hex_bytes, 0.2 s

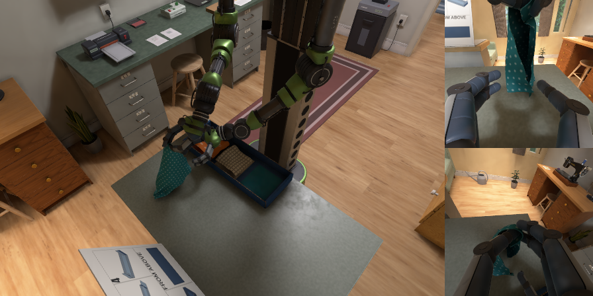R -244 724 629, -83 48 -27, -46 -33 82, 0, tips 0 -6 146, 12 5 147, -12 3 148. L -181 833 659, -73 19 -66, -65 11 75, 60, tips 0 39 146, 12 -38 147, -12 -38 146. Base. Camera 950, -5 77 64, 100 7 0

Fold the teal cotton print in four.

800800800800800800FFF80080080080080080080080080080E7E98948087F47F5868800800800800800800800800800800800800
